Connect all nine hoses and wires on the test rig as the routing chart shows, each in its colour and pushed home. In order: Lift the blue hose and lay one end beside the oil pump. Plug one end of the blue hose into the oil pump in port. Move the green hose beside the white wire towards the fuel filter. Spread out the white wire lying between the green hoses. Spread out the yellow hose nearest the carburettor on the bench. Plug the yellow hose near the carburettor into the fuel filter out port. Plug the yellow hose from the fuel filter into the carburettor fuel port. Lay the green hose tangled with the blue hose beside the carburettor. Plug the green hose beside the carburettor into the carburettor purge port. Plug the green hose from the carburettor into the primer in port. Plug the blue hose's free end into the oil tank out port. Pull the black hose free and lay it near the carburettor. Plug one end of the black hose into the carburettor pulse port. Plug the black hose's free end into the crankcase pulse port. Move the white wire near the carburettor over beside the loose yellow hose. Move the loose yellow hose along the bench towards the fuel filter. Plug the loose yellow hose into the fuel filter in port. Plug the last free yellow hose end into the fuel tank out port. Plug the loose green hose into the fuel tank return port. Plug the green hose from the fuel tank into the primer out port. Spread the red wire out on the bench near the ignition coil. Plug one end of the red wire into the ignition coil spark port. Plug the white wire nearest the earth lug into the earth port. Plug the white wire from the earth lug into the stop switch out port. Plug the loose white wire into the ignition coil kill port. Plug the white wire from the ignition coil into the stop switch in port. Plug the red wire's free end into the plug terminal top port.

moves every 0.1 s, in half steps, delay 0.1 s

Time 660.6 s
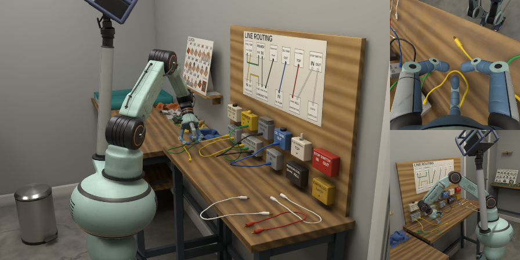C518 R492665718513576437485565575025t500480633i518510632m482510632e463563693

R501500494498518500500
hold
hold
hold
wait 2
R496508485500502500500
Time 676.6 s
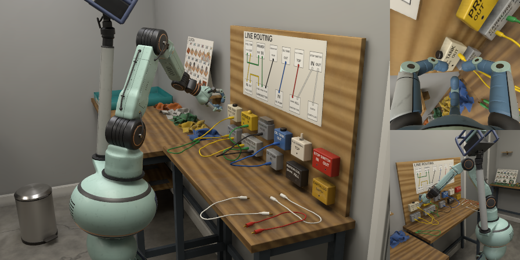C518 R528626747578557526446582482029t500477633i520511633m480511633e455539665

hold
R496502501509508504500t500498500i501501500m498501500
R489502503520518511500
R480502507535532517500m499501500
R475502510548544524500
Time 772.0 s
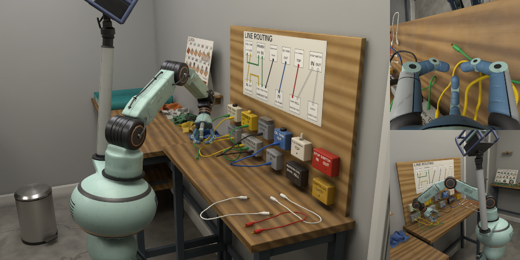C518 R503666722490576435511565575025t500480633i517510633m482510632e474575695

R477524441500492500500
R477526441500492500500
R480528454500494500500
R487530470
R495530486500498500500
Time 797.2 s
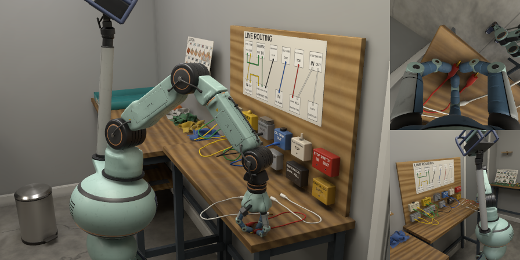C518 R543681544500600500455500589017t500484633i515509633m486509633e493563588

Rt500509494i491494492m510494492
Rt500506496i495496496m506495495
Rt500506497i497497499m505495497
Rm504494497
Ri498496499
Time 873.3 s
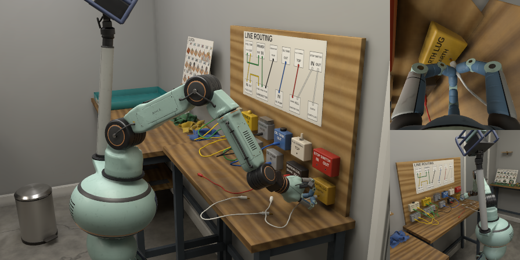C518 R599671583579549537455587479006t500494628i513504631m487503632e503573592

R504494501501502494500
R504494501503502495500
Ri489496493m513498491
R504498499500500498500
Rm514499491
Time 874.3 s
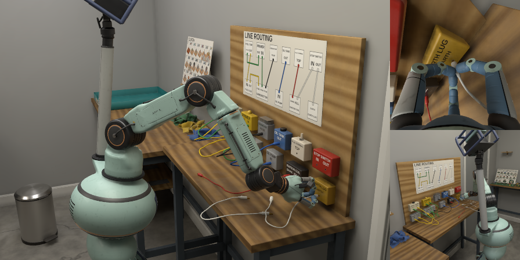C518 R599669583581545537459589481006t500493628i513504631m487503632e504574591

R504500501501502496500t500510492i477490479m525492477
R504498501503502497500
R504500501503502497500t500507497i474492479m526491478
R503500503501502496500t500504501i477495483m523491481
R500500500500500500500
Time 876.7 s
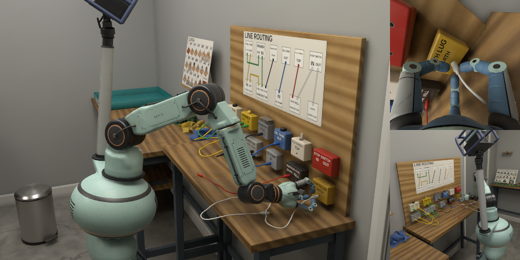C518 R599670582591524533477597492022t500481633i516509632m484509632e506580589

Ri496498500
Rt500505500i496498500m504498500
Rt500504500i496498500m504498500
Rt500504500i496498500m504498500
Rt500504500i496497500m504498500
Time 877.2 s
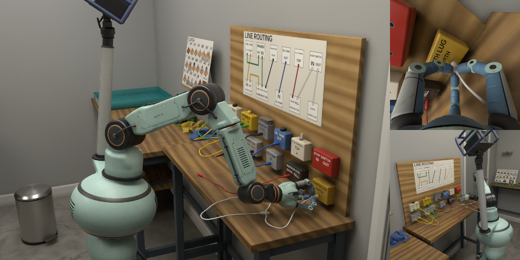C518 R599670582591524533477597492010t500488633i512507633m488507632e506580589

Rt500505500i500500499m500500499
Rt500505500m500500499
Rt500501499i496498498m503498498
R502500500t500507493i486492490m514492490
Rt500513488i478487481m522487481
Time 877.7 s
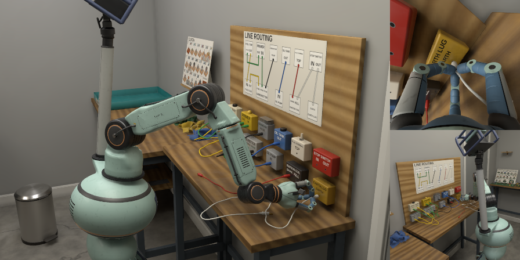C518 R599670582591524533477597492006t500493633i512507633m489507633e506580589

Rt500517484i474486475m526486475
R504498501t500515487
R506498501t500515488i479489480m520489480
R508496502
R509496504
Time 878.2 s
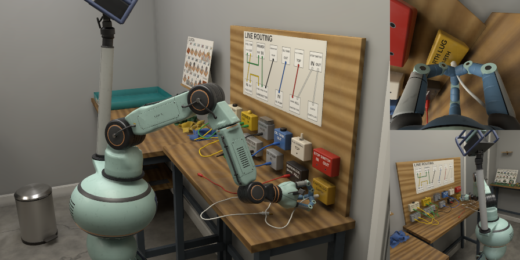C518 R599670582591524533477597492000t500496629i506503630m494503629e506580589

R511496505
R513498505
R515500508m520488481
R514502510
R516502510
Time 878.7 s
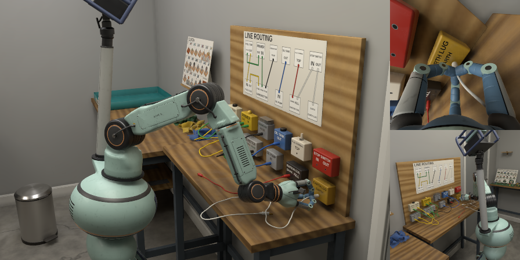C518 R599669582591524533477597492000t500496630i506503630m494504629e506580589

R519504509
R521504507
R521502505
R521498507
R520496509
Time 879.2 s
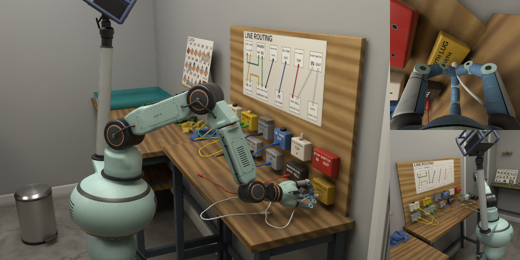C518 R599669582591524533477597492000t500496629i506503629m494504629e506580589

hold
R520502511
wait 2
R520500509
R520496511
R518498512
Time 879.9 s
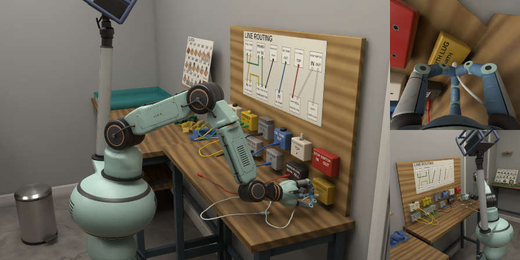C518 R599669582591524533477597492000t500496629i506504629m495504629e506580589

R517500514
R517504514
R517508514
R518510512
R519510509
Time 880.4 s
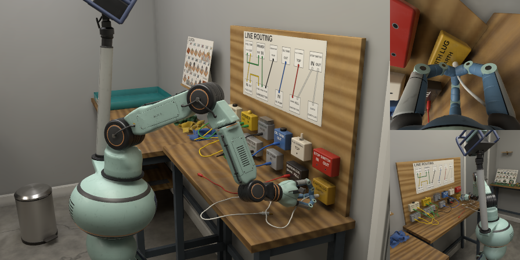C518 R599669583591524533477597492000t500496629i506503629m495504629e506580590

R517506504
R513502499
R513500499
R513498497
R513496499
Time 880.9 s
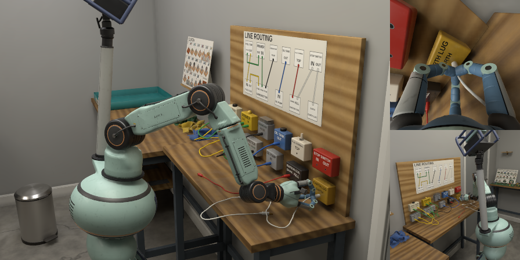C518 R600669582591524533477597492000t500496630i506504630m495504629e507581589

R512494503
R511496505
R511500507
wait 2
R501500502
R494500501
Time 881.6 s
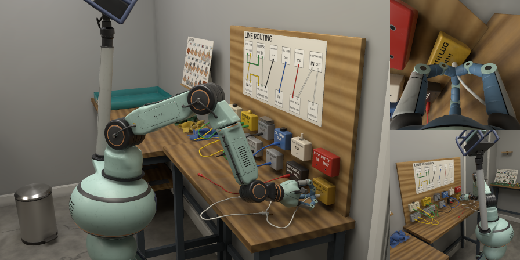C518 R600669582591524533477597492000t500496630i506504630m495505629e507580590

Rm520487480
R496498499
Ri478488479
hold
Rt500516487
hold
Rm521487479
Ri478487478
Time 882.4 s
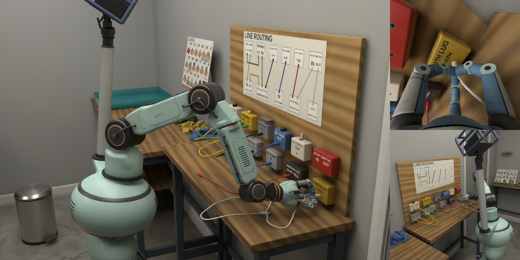C518 R600669582591524533477597492000t500496631i506503631m495504631e506580589

hold
R498500500t500508491i485492486m513491486
R500498500t500493500i501500497m498500497
R498486500t500483501i512507501m487506501
R493472496t500482502i515509502m485508502
R485460494499500504500t500488502i514509503m486508503
R481458495496500509500i506504502m493504502
R475462492493500519500m498501500
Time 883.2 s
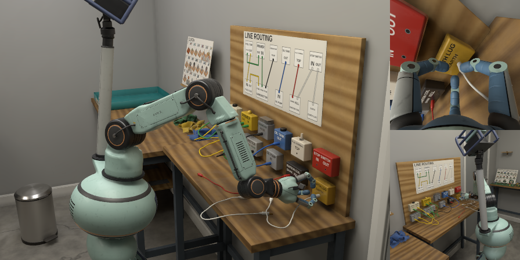C518 R598664582591525533476597492027t500478632i519511632m482510632e504575590

R470466489491500529500m501500500
R464468487488498534500
R464472487488498534500
R472478487490500526500
R482486489493500519500
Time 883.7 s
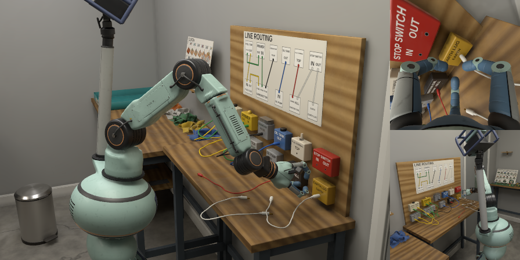C518 R589655579582549530454587483030t500477633i520512633m480512632e494559595

R491494494495500511500
hold
hold
hold
hold
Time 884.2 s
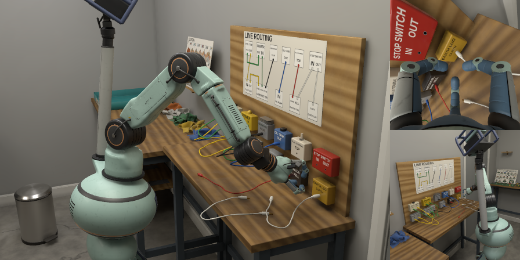C518 R587654577577558528446582480030t500477633i520512633m480512632e491555597

R494502501499494504500t500502499i497498498m502498499
R487504503497486512500t500507496i490494494m509495495
R479508503494476517500t500503498i496497497m504498498
R468510505491466520500t500507496i490494494m510494494
R460510505490456522500t500498502i504502503m497502503
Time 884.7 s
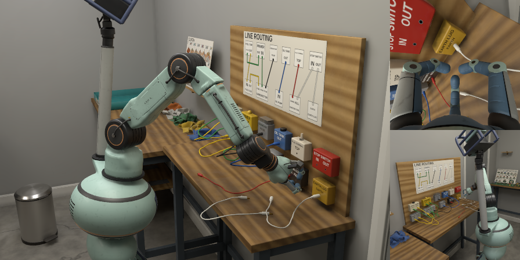C518 R583655578567565535442576470018t500482630i514508629m486509629e491555596

R455510508490450522500t500497503
R453510509492446517500
R454508512493444511500i503502502
R454510512494440507500
R454514512498440501500
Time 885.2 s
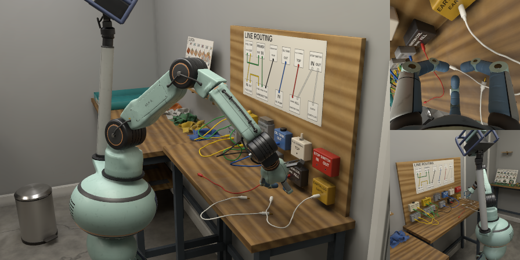C518 R570658581535577554455564438025t500479633i518510632m483510632e492559592

R456518510502446499500
R461524509503454497500
R473524508503466495500
R484520506503478497500
R491512502502488499500
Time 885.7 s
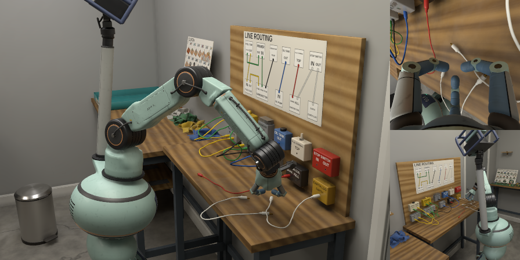C518 R559663584512576564486565426025t500479633i518510632m483510632e496565588

hold
hold
hold
hold
R507508514500504500500
R515516530500506500500
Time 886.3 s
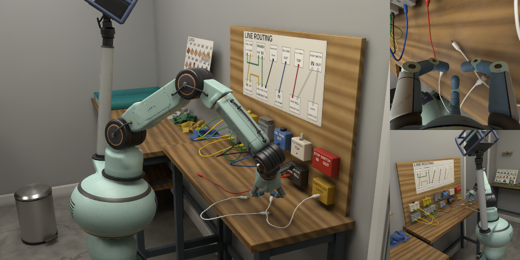C518 R559665584510575565488566426025t500479633i518510632m483510632e497567587

R523526549500508500500
R527534560500510500500
R526540556498510500500
R520540544498508500500
R511536523
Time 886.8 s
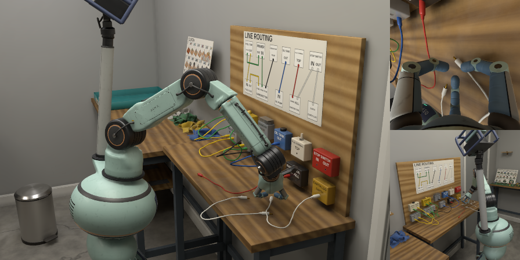C518 R565672596515576564483565426025t500479633i518510632m483510632e501568593

R504530507
R500516498
hold
R500500500
hold
hold
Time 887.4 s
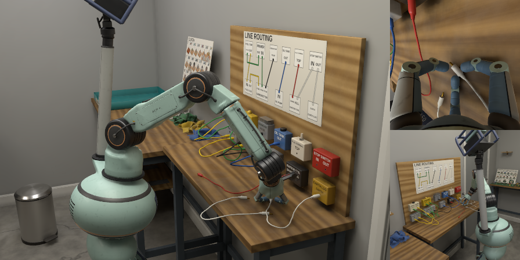C518 R566678599516576563482565426025t500479633i518510632m483510632e503571594

hold
R498504500502502500500
R496510499
hold
Rm499501501
Rt500506500i495500501m503499501
hold
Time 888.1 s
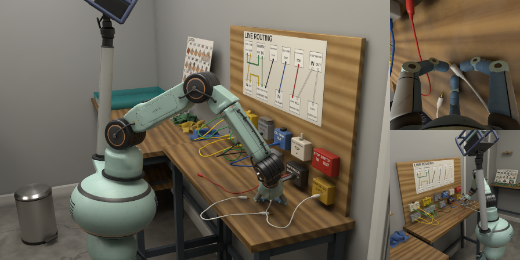C518 R566679599516576564481566427024t500479633i519508632m483509632e503571593

Ri495499501m504499501
Rt500504500i494499500m505499500
Rt500504500i494499500m505498500
Rt500501499i497500498m502500499
Rt500502497i494499496m505498496
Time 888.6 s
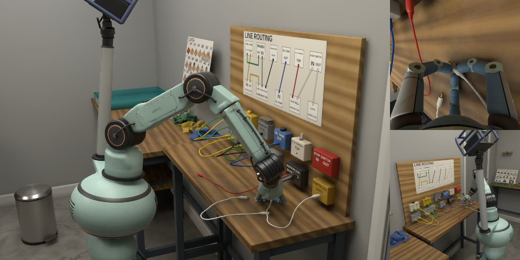C518 R566679599516576563481566427011t500487633i513506633m487506633e503571593

Rt500505496i490496493m509496493
Rt500507495i488495491m512495491
Rt500505497m512496492
R500500500505500497500
R500500500511500497500t500501500
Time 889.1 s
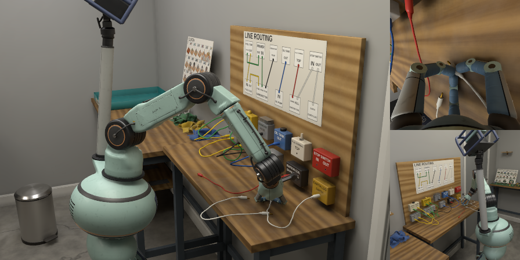C518 R566679599516575564481566427007t500492628i513504632m487504632e503572593

R500498498517500496500
R500496498520500495500t500500501i487497491
R499496498522500493500
R499496498522502493500
R500494500517500496500
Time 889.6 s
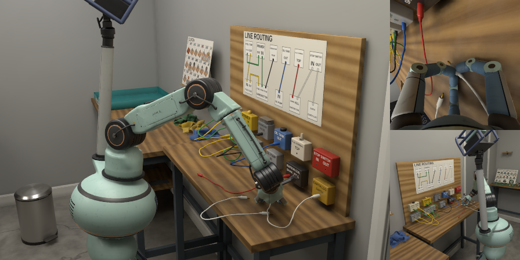C518 R566679599519566573483575436007t500492628i513503632m487504632e504576588

R500488502509500498500m513497492
R500484500
R500478500496500501500i487498491
R500476500491500502500
R500476500491500502500
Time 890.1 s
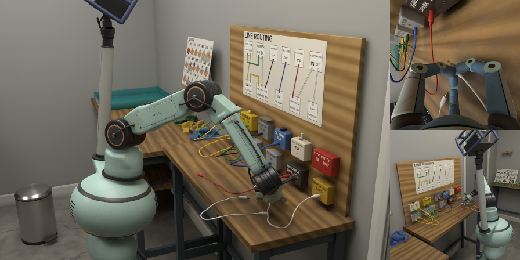C518 R566675599521559578485581443007t500492628i513503632m487504632e503576587

R500482500493500502500m513497491
R500490500t500500501i486498491
R500496500
R500498500
hold
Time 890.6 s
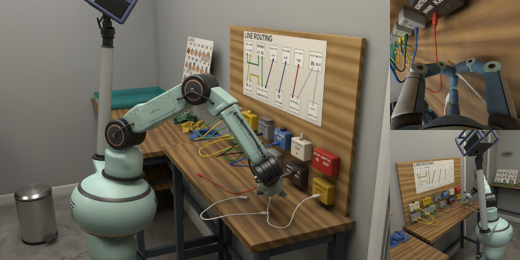C518 R566671599520563575484578439007t500492628i513503632m487504632e502572589

hold
R502510500493500502500m513498491
R502520500487500503500
R501526502485500504500
R500530502485498504500t500499501
R500528500485498504500i486499490
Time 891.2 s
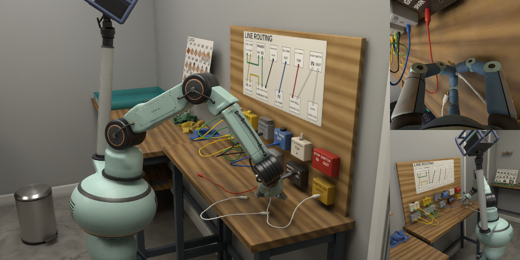C518 R566674599519567571483574435007t500492628i513503632m487504632e502572591

R500522500485500503500
R500510500t500500501m514498491
hold
hold
R500502500i493499496m507499496
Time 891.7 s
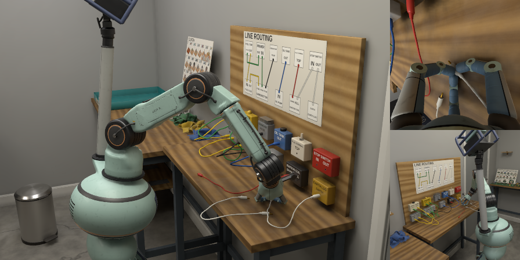C518 R566679599517575564481566427007t500492629i513503632m487504632e503571593

Ri499500500m500499500
R500500500t500498500i502501500m498501500
Rt500495500i504502500m496502500
Rt500491501i506505500m494505500
Rt500491502i504505500m496505500
